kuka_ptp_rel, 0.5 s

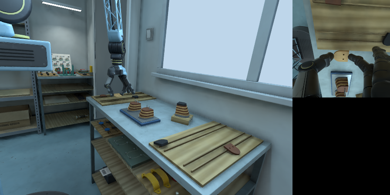R joints -22 42 6 121 -20 18 45, 544 244 75, 1 -3 -100, 100 2 1, 43, tips 0 -35 175, 30 100 174, 0 31 178, -30 104 173. Torso joints 555. Base. Camera 134 -631 307, 57 78 -25, 81 -58 7

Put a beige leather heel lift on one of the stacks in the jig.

PTP_REL {A1 2.90, A2 -5.28, A3 -3.83, A4 3.08, A5 -2.29, A6 4.11, A7 -3.40}
GRIP(27.8)
